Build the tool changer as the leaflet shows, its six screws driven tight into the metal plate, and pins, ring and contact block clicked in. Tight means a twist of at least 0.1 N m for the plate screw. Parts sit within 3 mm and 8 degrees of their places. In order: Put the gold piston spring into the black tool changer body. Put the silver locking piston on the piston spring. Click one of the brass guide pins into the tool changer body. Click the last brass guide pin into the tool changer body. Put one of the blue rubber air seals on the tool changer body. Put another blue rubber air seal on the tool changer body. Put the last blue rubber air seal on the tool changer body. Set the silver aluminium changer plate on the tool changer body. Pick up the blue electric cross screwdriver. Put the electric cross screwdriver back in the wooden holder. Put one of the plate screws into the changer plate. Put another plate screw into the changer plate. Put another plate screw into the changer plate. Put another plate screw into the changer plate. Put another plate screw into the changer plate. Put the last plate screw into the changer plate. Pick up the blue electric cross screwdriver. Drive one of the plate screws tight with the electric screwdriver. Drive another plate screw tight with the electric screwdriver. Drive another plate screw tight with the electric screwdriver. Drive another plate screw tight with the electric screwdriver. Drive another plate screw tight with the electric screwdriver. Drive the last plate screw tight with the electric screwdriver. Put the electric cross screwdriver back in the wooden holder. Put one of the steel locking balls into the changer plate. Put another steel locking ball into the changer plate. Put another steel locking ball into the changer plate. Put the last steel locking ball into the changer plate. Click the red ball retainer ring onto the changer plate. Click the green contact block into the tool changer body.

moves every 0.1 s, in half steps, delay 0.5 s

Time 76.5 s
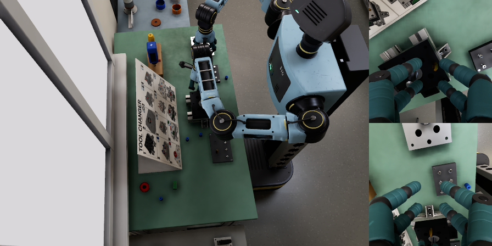C566 R517771461502600500600498491026t519479631i519521631m481521631r481479631e565713522 L510777414495600497541505591023t519520631i519480631m481481631r481520631e531728342

L526502412501460498500
L526504415500460500500
L523506412500460500500
L521506411500462500500
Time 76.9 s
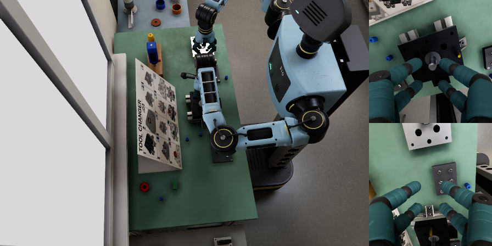C566 R517771461502600500600498491026t519479631i519521631m481521631r481479631e565713522 L513775399495600497521504598023t519520631i519480631m481481631r481520631e532730326

L521504411501462498500
L521500411501462498500
L523500412501460498500
L525502414500460500500
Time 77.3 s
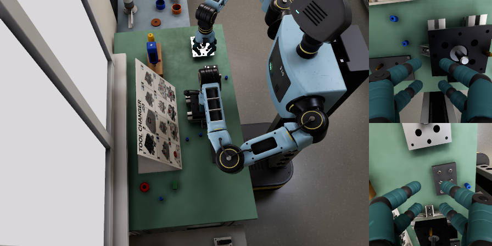C566 R517771461502600500600498491026t519479631i519521631m481521631r481479631e566713522 L518775384496600497498503600023t519520631i519480631m481481631r481520631e538732312

L523512415500460500500
L522522417500462500500
L518536426500466500500
L514548441500472500500
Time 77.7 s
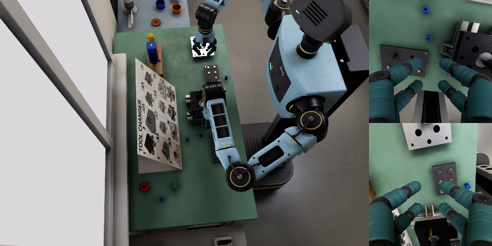C566 R517771461502600500600498491026t519479631i519521631m481521631r481479631e566713522 L522776369496600498475501597023t519520631i519480631m481481631r481520631e546732298

L510556457500482500500
L506558472
L503554482
L504548488
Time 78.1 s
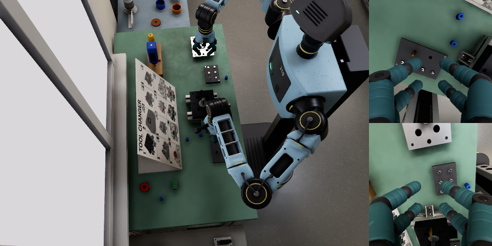C566 R517771461502600500600498491026t519479631i519521631m481521631r481479631e566713522 L526778355496600498453500588023t519520631i519480631m481481631r481520631e558732286

L503538492500500500500
L503530492
L504520495
L502512497
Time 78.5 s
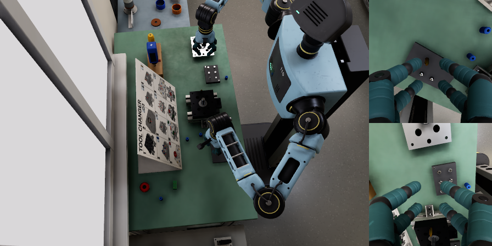C566 R517771460502600500600498491026t519479631i519521631m481521631r481479631e565713522 L527788347497600497444500583023t519520631i519480631m481481631r481520631e564733282

hold
L503502500
hold
hold
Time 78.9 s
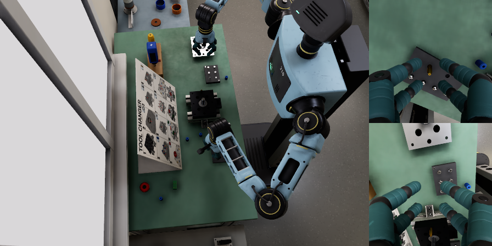C566 R517771460502600500600498491026t519479631i519521631m481521631r481479631e565713522 L527794346497600497444501583023t519520631i519480631m481481631r481520631e566735282

L502510501
L502520501
L502532501
L502536501
L502534501
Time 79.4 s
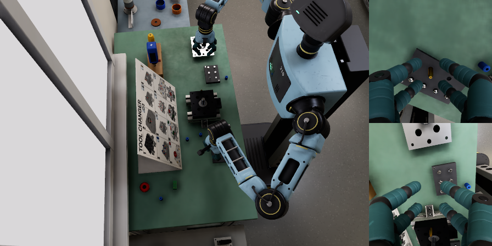C566 R517771461502600500600498491026t519479631i519521631m481521631r481479631e565713522 L527796346497600497444501583023t519520631i519480631m481481631r481520631e566735282

L501528498
hold
hold
L503502500
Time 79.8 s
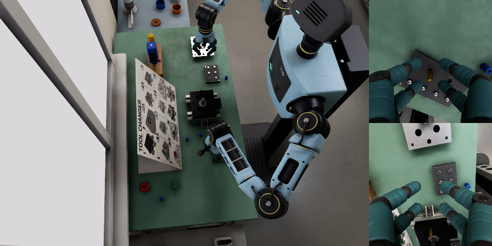C566 R517771461502600500600498491026t519479631i519521631m481521631r481479631e565713522 L527800346497600497444501583023t519520631i519480631m481481631r481520631e566737283

hold
hold
L501500498
hold
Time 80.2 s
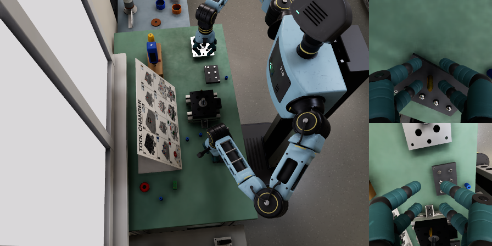C566 R517771460502600500600498491026t519479631i519521631m481521631r481479631e565713522 L527804346497600497444501583023t519520631i519480631m481481631r481520631e566738283

L498500499
hold
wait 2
Lt500496500i500505500m500504500r500496500
hold
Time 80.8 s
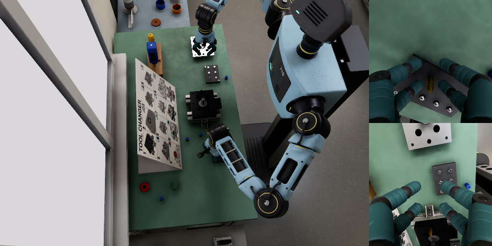C566 R517771461502600500600498491026t519479631i519521631m481521631r481479631e565713522 L527804346497600497444500583023t519520631i519480631m481481631r481520631e566738283

Lt500496500
Lt500496500i500505500m500504500r500496500
Lt500496500i500505500m500504500r500496500
Lt500496500i500505500
Lt500496500i500505500m500504500r500496500
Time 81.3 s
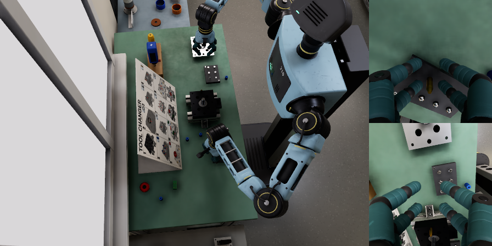C566 R517771460502600500600498491026t519479631i519521631m481521631r481479631e565713522 L527804346497600497444500583020t519518631i519482631m481482631r481518631e566738284

Lt500496500i500505500m500504500r500496500
Lt500496500i500505500
Lt500496500i500505500m500499500r500501500
Lt500496500
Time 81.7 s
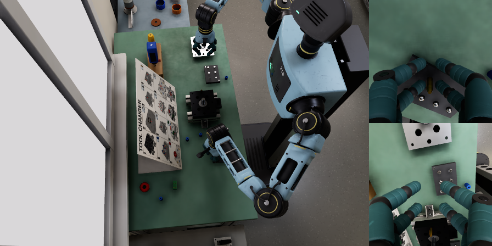C566 R517771461502600500600498491026t519479631i519521631m481521631r481479631e565713522 L527804346497600497444500583009t519513631i519488631m481486631r481514631e566738284

Lt500498499i500504498m500505498r500495498
Lt500491495i500515492m500517493r500483493
Lt500483490i500527482m500529484r500471484
Lt500478486i500533475m500535477r500465477
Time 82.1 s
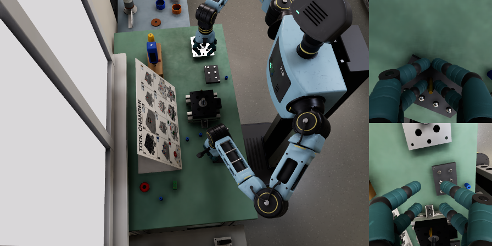C566 R517771460502600500600498491026t519479631i519521631m481521631r481479631e565713522 L527804346497600497444500583000t519508631i519493631m481488631r481512631e566738284

Lr500466477
hold
hold
L501492498
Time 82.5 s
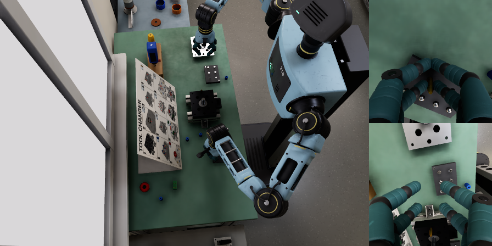C566 R517771460502600500600498491026t519479631i519521631m481521631r481479631e565713522 L527804346497600497444501583000t519506630i519495630m481490630r481510630e566738284

L503484500
L502466497
L502448497
L503430500
L502418504
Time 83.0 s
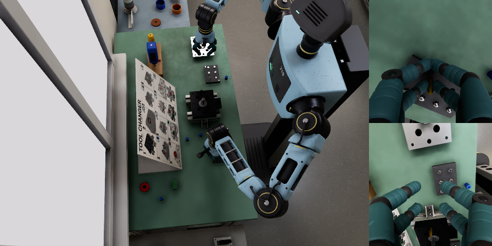C566 R517771460502600500600498491026t519479631i519521631m481521631r481479631e565713522 L527804346497600497444501583000t519505629i519496630m481490630r481509630e566738283

L499414514
L496418525
L488440546
L481462566
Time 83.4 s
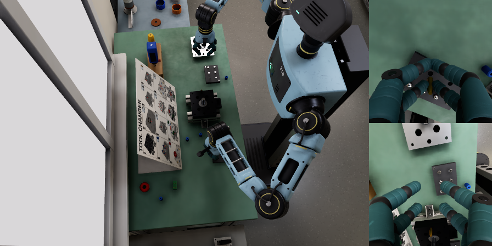C566 R517771460502600500600498491026t519479631i519521631m481521631r481479631e565713522 L527796345497600498444500583000t519505629i519496630m481490630r481509630e566735282

L477482580
L475492586e428512569
L474498585
L472500584
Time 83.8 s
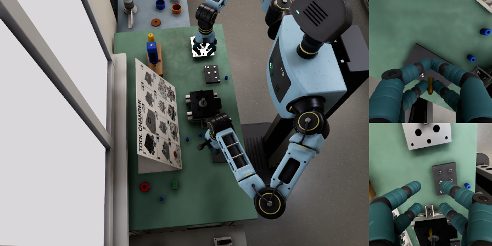C566 R517771460502600500600498491026t519479631i519521631m481521631r481479631e565713522 L526783349496600497444500583000t519505629i519496630m481490630r481509630e562733284

L471500586
L471500586502502501500
L471500583
L475502574
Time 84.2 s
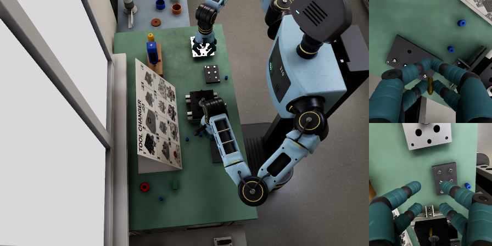C566 R517771461502600500600498491026t519479631i519521631m481521631r481479631e565713522 L521780364497600497444501583000t519505629i519496630m481491630r481509630e549735295

L481510556502500501500
L488518536
L497520518
L501518506
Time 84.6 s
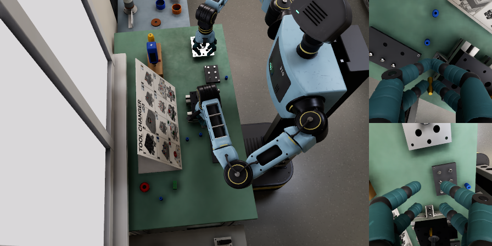C566 R517771461502600500600498491026t519479631i519521631m481521631r481479631e565713522 L516781379498600497445501583000t519505629i519496630m481491630r481509630e540736309

hold
hold
hold
hold
